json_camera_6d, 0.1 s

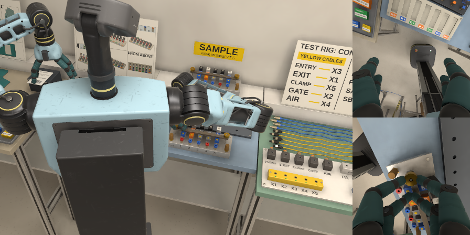R 16 37 1357, -4 75 66, 48 -56 67, 15, tips 18 -16 130, 19 16 130, -19 5 130, -19 -4 131. L -427 -143 1127, -4 75 66, 99 -4 11, 112, tips 19 66 131, 19 -66 131, -19 -66 131, -19 66 131. Base. Camera 992, 4 -75 -66
{"right": {"position": [0.016, 0.037, 1.357], "rotation": [-0.876, -0.341, 0.342, 0.482, -0.563, 0.672], "gripper": 0.015, "thumb": [0.018, -0.016, 0.130], "index": [0.019, 0.016, 0.130], "middle": [-0.019, 0.005, 0.130], "ring": [-0.019, -0.004, 0.131]}, "left": {"position": [-0.427, -0.143, 1.127], "rotation": [-0.112, -0.656, 0.746, 0.993, -0.043, 0.111], "gripper": 0.112, "thumb": [0.019, 0.066, 0.131], "index": [0.019, -0.066, 0.131], "middle": [-0.019, -0.066, 0.131], "ring": [-0.019, 0.066, 0.131]}, "base": [0.000, 0.000, 0.000]}

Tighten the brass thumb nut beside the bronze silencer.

{"right": {"position": [0.017, 0.036, 1.355], "rotation": [-0.879, -0.336, 0.337, 0.475, -0.565, 0.675], "gripper": 0.013, "thumb": [0.018, -0.018, 0.130], "index": [0.019, 0.016, 0.130], "middle": [-0.019, 0.007, 0.130], "ring": [-0.019, -0.005, 0.131]}, "left": {"position": [-0.426, -0.143, 1.127], "rotation": [-0.112, -0.657, 0.745, 0.993, -0.043, 0.112], "gripper": 0.112, "thumb": [0.019, 0.066, 0.131], "index": [0.019, -0.066, 0.131], "middle": [-0.019, -0.066, 0.131], "ring": [-0.019, 0.066, 0.131]}, "base": [0.000, 0.000, 0.000]}
